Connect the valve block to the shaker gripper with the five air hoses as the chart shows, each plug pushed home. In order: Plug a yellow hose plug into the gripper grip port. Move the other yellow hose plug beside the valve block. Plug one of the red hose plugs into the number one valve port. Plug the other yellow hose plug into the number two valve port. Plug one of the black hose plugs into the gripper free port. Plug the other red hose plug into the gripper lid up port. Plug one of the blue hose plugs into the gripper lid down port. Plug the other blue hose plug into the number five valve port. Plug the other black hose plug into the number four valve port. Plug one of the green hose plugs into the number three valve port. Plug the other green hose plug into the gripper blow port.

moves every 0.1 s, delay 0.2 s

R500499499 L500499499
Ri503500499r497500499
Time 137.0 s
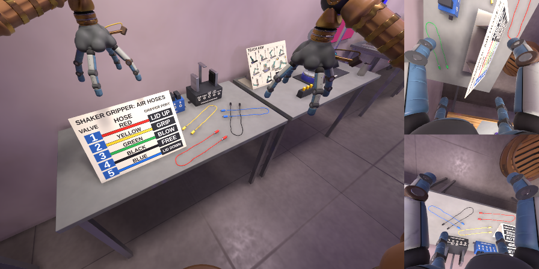C544 R590580392500600500400500497195t500390679i609500679m500609679r391500679e646554316 L411574411500600500600500503196t500610679i610500679m500390679r390500679e368532319

Ri513500494r487500494
Ri523500489r477500489
Ri526500486r474500486
Ri521500486r479500486
Ri513500489r487500489
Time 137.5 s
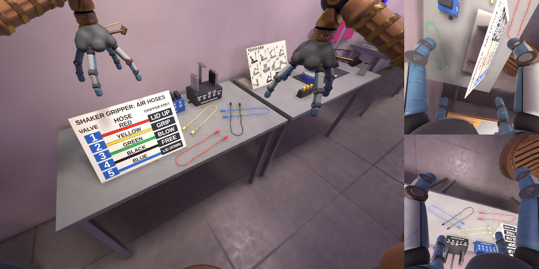C544 R590580392500600500400500497195t500390679i627500671m500609679r373500671e646554316 L411573411500600500600500503196t500610679i610500679m500390679r390500679e369532320

Ri505500496r495500496
Ri507500494r493500494
Ri505500496r495500496
Ri501500499r499500499
Ri490500508r510500508
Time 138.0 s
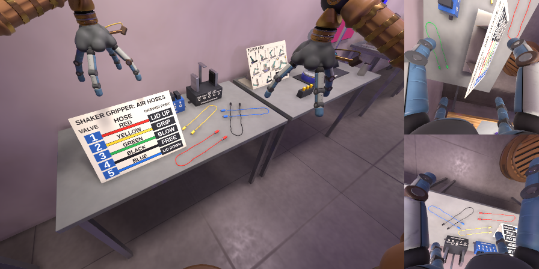C544 R590580392500600500400500497195t500390679i643500660m500609679r357500660e646554316 L411573411500600500600500503196t500610679i610500679m500390679r390500679e369532320

Ri478500515r522500515
Ri471500516r529500516
Ri476500512r524500512
hold
hold
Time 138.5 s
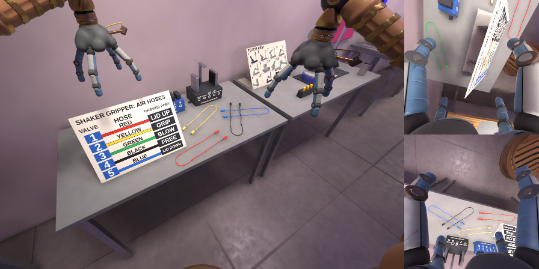C544 R590580392500600500400500497195t500390679i619500676m500609679r381500676e646554316 L411573411500600500600500503196t500610679i610500679m500390679r390500679e369532320

hold
hold
R499497498i499500500r501500500 L499497498
R499491498e498492503 L499491498e502494503
R500483499e498484503 L500483498e502485503
R500477499e498478503 L500477498e503479504
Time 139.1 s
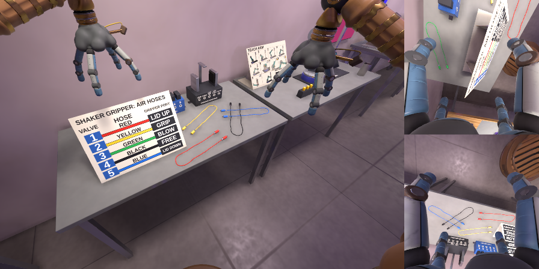C544 R590580392500600500400500497195t500390679i610500679m500609679r390500679e646554316 L411573411500600500600500503196t500610679i610500679m500390679r390500679e369532319

R500473498e497477503 L500474498e505478504
R500474498e497478503 L500474499e505479504
R499477499e497479503 L500477499e504480504
R499478499e497479503 L499478499e503480504
R499478499e497479503 L499478499e503480503
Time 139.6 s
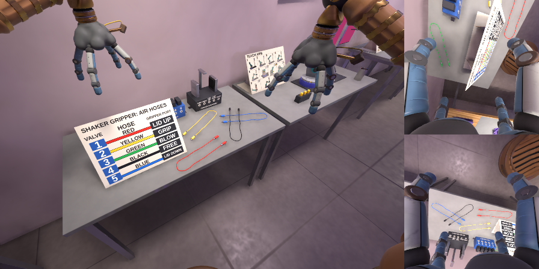C544 R590579392500600500400500497195t500390679i610500679m500609679r390500679e646555316 L411572411500600500600500503196t500610679i610500679m500390679r390500679e369532320

R500479498e498480503 L500479498e503481503
R500482498e498482502 L500482498e502483503
R500487499e499487502 L500488498e502488504
hold
hold
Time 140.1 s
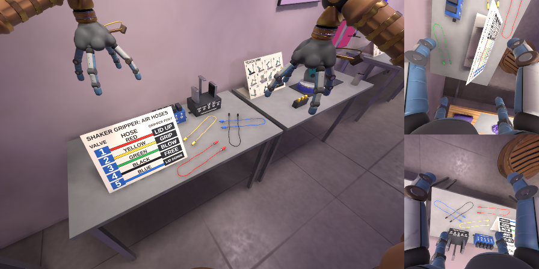C544 R590579392500600500400500497195t500390679i610500679m500609679r390500679e646555316 L411573411500600500600500503196t500610679i610500679m500390679r390500679e369532319

hold
L500498499
hold
B501499501
R499499498 B504495505
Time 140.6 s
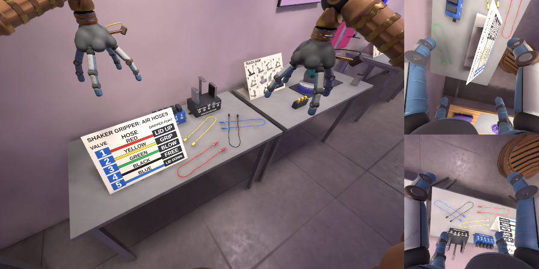C544 R590580392500600500400500497195t500390679i610500679m500609679r390500679e646554316 L411573411500600500600500503196t500610679i610500679m500390679r390500679e368532319

B510488511
B516481518
B522474524
B528467530
B533462535
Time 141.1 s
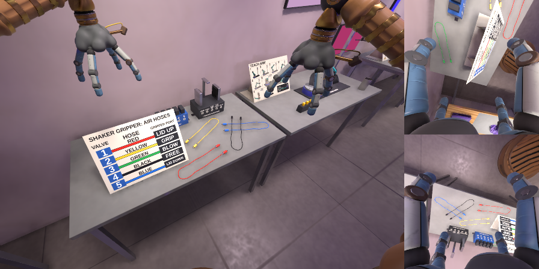C544 R590580392500600500400500497195t500390679i610500679m500609679r390500679e646554314 L411573411500600500600500503196t500610679i610500679m500390679r390500679e369532321

B536458540
B539455543
B542452546
B544451547
B544451548
